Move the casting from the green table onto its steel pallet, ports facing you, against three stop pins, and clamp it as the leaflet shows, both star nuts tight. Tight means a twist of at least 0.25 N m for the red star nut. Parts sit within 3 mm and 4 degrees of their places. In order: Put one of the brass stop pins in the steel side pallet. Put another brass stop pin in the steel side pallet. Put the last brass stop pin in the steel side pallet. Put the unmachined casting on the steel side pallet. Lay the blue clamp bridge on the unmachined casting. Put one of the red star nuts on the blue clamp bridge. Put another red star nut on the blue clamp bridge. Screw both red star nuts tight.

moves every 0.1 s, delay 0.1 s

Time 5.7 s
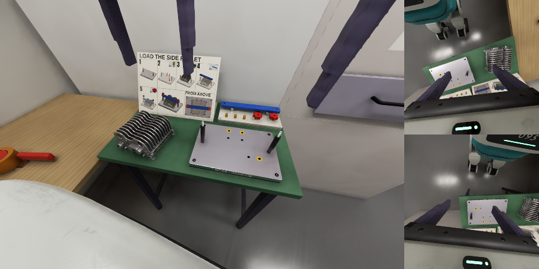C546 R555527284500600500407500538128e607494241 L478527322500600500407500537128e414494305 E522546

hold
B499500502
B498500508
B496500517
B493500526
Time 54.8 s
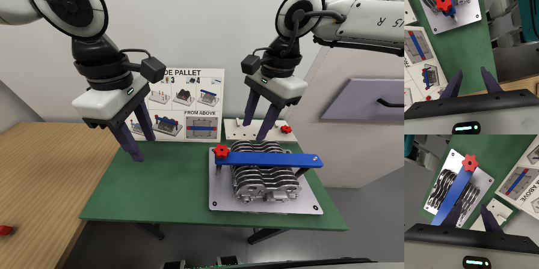C546 R545574327499600499456500590057e608512286 L469569303500600500485500401057e404489268 E496546

R543507529501485499500 L538498502
R542509529500485499500 L538498503e534493513
R541513528500485499500 L538498503e534494511
R540516528501485499500 L538498504e533497511
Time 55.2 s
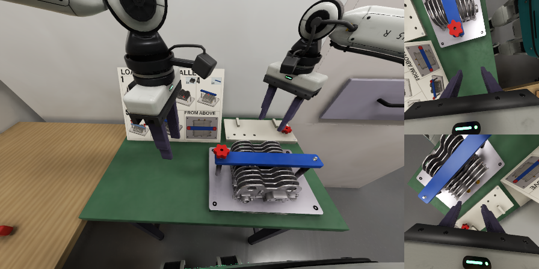C546 R564579339500600499436501577062e613517283 L486568305499600500486500401057e419487274 E496546

R540518527501485499500 L537499503e533500510
R541519527501486500500 L537499503e533501508
R542520527501486500500 L538498503e533502507
R543520527501486499503 L538498502e533502506
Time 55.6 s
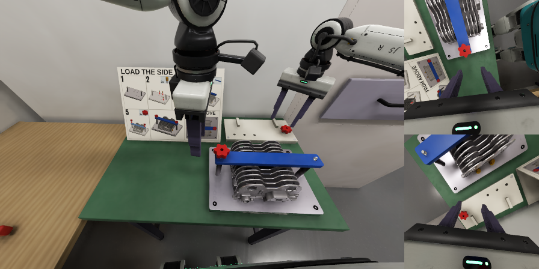C546 R582587351500600500421500561062e615523284 L503567306499600500485500401057e435487278 E496546

R542519527501485499500 L536498503500499499500
R532514521500488499500 L527498502
R514507510 L512499501
R501500502501499499496 L502500500
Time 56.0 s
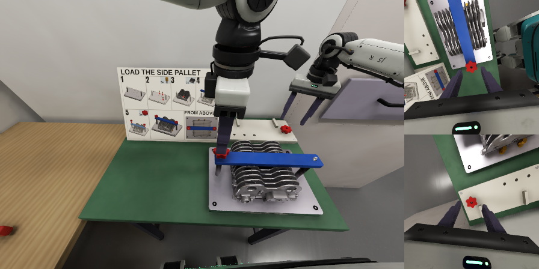C546 R596593360500600499412501548065e612526287 L514567307500600499486499401057e445488280 E496546

hold
hold
R500501501501500500506
hold
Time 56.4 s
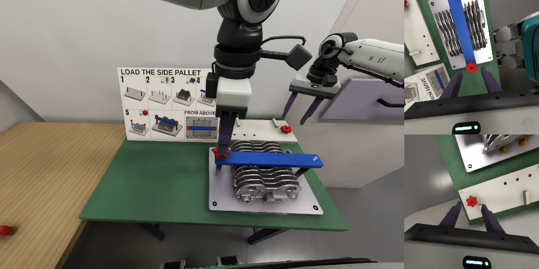C546 R595593360501600500412501548061e613526286 L514567307500600500486500401057e445488280 E496546

hold
hold
hold
R499518499
R499534498
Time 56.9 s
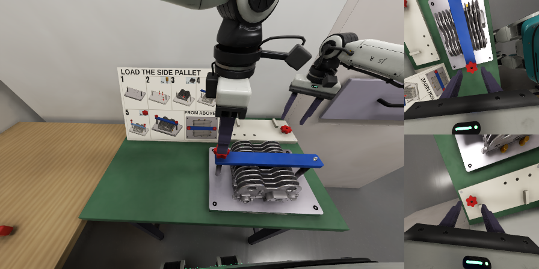C546 R595596360501600500412500548061e613527286 L514567307500600500486500401057e445488280 E496546

R500532499
R500519500500500500460
R500509500500500500460
R500504501500500500460
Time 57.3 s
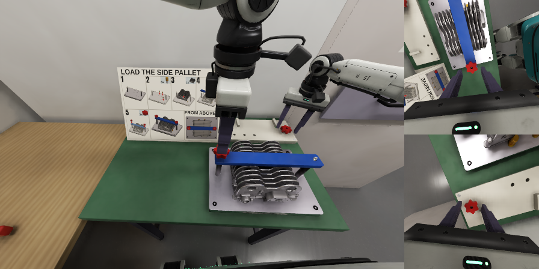C546 R595606359501600500412501548061e613531287 L514567307500600500486500401057e445488280 E496546

hold
R500500500500500500460
R500500500500500500490
R500500500500500500490
R500500500500500500490
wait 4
R499481494500497500500
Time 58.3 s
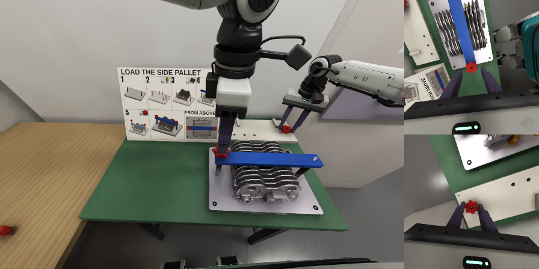C546 R595606359501600500412501548041e613531287 L514567307500600500486500401057e445488280 E496546

R497463486500494500500e510482488
R495458476500489500500
R493464468499485500500
R493467466499484501500
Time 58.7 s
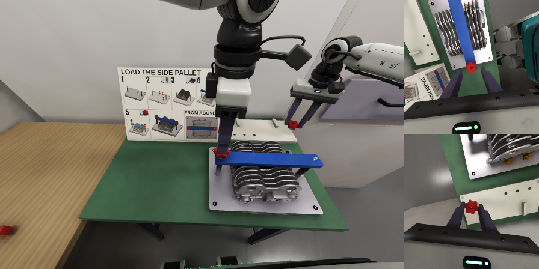C546 R593590350501600501406501533041e620525279 L514567307500600500486500401057e445488280 E496546

R494468467499484501500
R493470467499483500500
R491473467499483500500
R490481466498483500500
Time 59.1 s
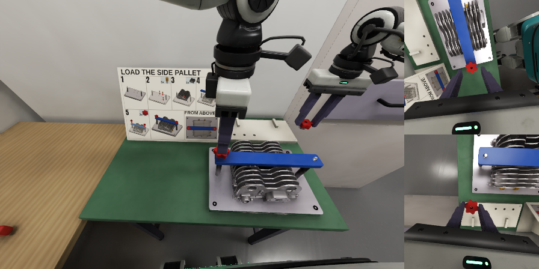C546 R590577335501600502400501508041e626523270 L514567307500600500486500401057e445488280 E496546

R491489466498483500500
R491494467499483500500
R491497467499484500500 L500501500
R492498466499484500500e509502482 L500507500
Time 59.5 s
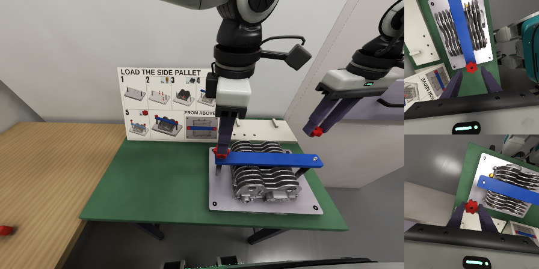C546 R586573320501600501402501483041e631524262 L514567307500600500486500401057e445488280 E496546

R492498466499483501500 L500513499
R492497466499483501500 L501516499
R492498469499485500500 L501517500
R495504482499491500500 L501517500
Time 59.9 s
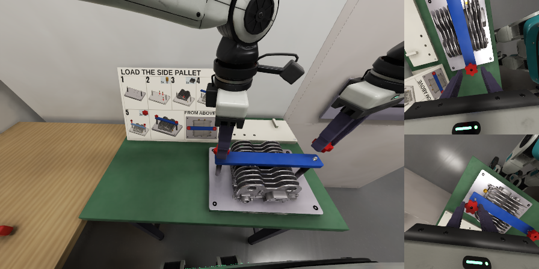C546 R583572305501600501409501459041e634526255 L514574307500600500486500401057e445491282 E496546

R498510495 L501515499
R499509500 L500509500
hold
hold
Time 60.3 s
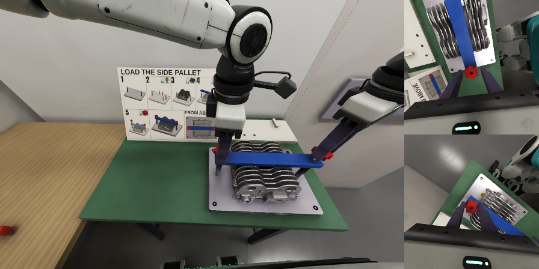C546 R582575304501600500410501456041e635527254 L515578307500600500486500401057e446492283 E496546

L500500500
hold
R501500502
R501501503
R501505502
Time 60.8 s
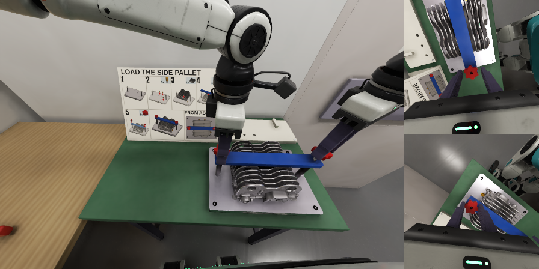C546 R582576304500600500410501457041e635527254 L515578307500600500486500401057e446492283 E496546

R501508501
R500505500
hold
hold
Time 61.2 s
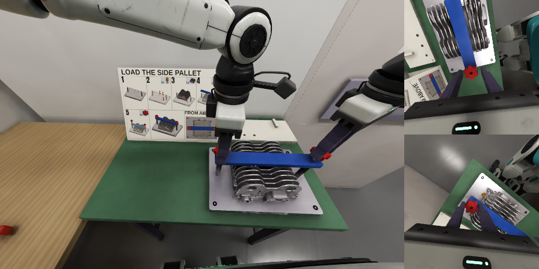C546 R583577305501600501410501457041e635528254 L515578307500600500486500401057e446492283 E496546

R500503498
R500502496
hold
R500502500
R500502501
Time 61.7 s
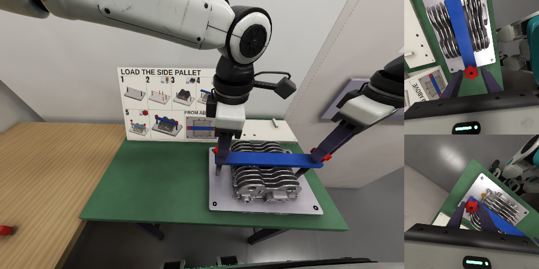C546 R582577304500600501410501457041e635528253 L515578307500600500486500401057e446492283 E496546

R501502501
R501502501
hold
hold
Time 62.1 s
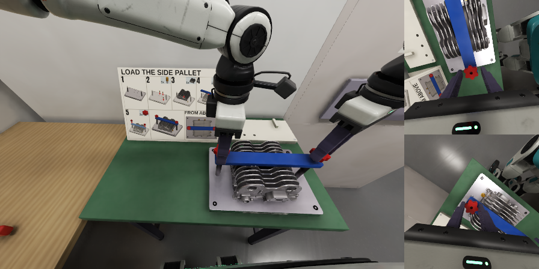C546 R582578304500600500410501457041e635528254 L515578307500600500486500401057e446492283 E496546

R501502501500502500500 L500500500500502501460
R501502501500508500500 L500500501500508501460
R501502501500528500500 L501500501500528500460e497506504
R501501501500548500500 L501501501500548500500
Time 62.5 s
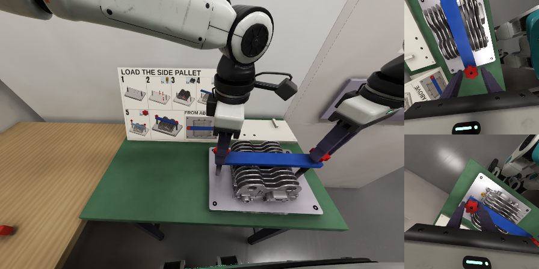C546 R582578304500600500403501475041e635528254 L515578307500600500466500406041e446493284 E496546

R501502501500557500500 L500501499500556500460e493514509
R501502502500559500500e500497499 L500501499499558500500
R502502502500559500500 L500501499499558501500
R502502502501559500500 L500501499500558500500e494514508
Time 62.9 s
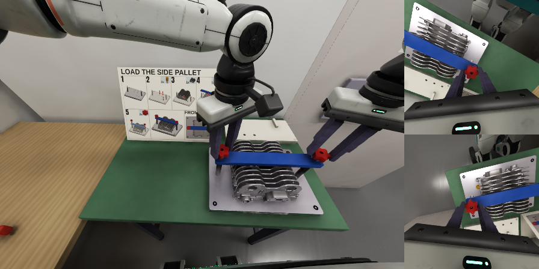C546 R582577304500600499419501559041e635527254 L515578307500600501406500466040e443500288 E496546

R502502501501559499500 L500501499499558500500
R503502501500559499500 L500501499499558501500
R503502501500559500500 L500501499500558501500e499513506
R503502501501559500500 L500501499500558501500
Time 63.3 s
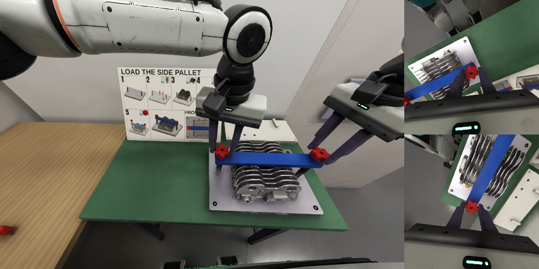C546 R582578305500600499495501600041e635527254 L515578307500600501415500552040e442506291 E496546

R503502500500559499500e500497499 L500501499500558501500e500512505
R503502500500559499500 L500501499500558501500
R503501500500559499500 L500501499500558501500e500511504
R503502499500559499500 L500501499500558501500
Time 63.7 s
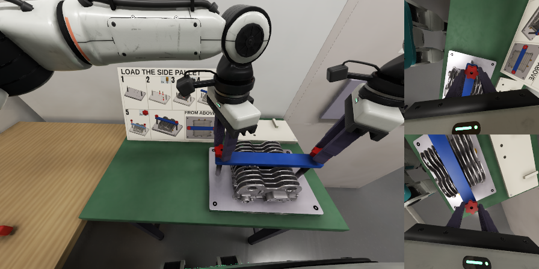C546 R582578305499600500575501566041e635527253 L515578307501600500487500599040e441512293 E496546

R502502499500559499500 L500501499500558501500e501509503
R502502499499559500500 L500501499501558501500
R502502498499558500500 L500501499501558501500
R502502498500558500500e500498498 L500501499500558500500e501508502
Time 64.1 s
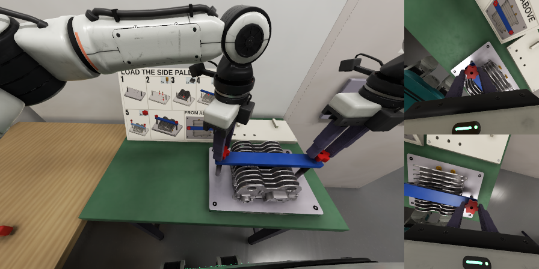C546 R583578305499600500599501483041e635527253 L515578307500600500569500572040e441517295 E496546

R501502498500559500500 L500501499500559500500
R501502498499559500500 L500501499500558500500
R500502498499559500500 L500501499500558500500e500507502
R500502499500559500500 L501502499500558500500
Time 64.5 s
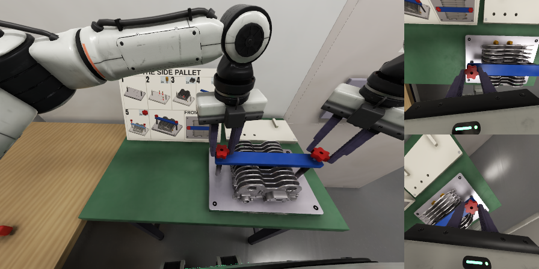C546 R583578305500600501548501412041e635526253 L515578307500600500600500491040e441520295 E496546

R500502499500558500500 L501502499500558500500
R500502499500554500500 L501502500500554500500e501506501
R499502500500534501500 L501502500500534500500
R499502500500512500500
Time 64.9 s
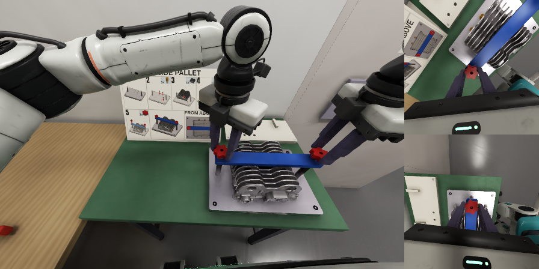C546 R583578304500600501478501403041e635526253 L515578307500600500568500427040e442522296 E496546

hold
L501502499500500500500
R500502500500500501514 L501502500500500500514
R500502500500498501510 L500502500500497500510
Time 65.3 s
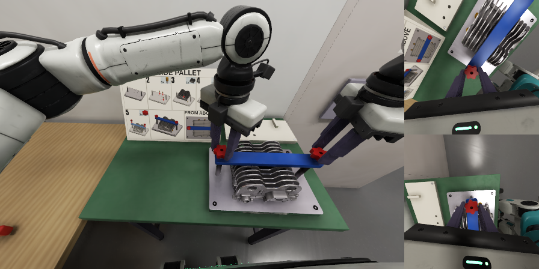C546 R583578304500600501476501403041e635526253 L515578307500600500567500425040e442522296 E496546

R500503500500492500500 L500502500500491500500
R500502500500472500500e499498500 L500501500500472500500
R500502500500452500500 L500499500500453500500
R500500500500444500500 L500499500500445500500e499491498
